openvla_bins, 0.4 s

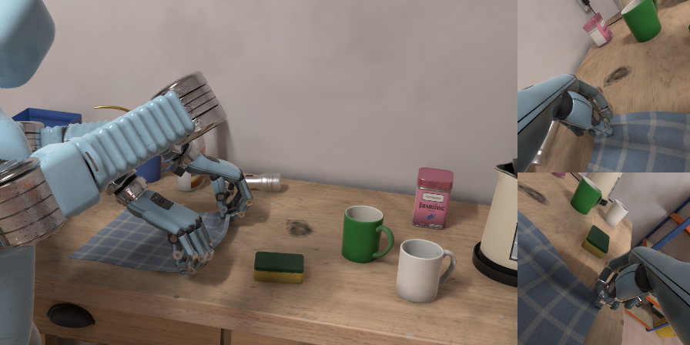R -139 170 1478, -9 92 39, 97 17 -16, 0, tips 16 79 126, 25 93 128, 6 92 128, -11 90 122, -28 93 106. L -65 87 1689, -9 93 36, -92 6 -39, 0, tips 16 -79 126, 25 -93 127, 7 -92 128, -11 -90 122, -27 -93 106. Camera 1643, 5 -92 -38

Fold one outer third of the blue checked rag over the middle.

154 132 121 128 128 128 0 128 128 128 128 128 128 128 128 128 128 128 128 128 128 128 154 132 121 128 128 128 0 128 128 128 128 128 128 128 128 128 128 128 128 128 128 128
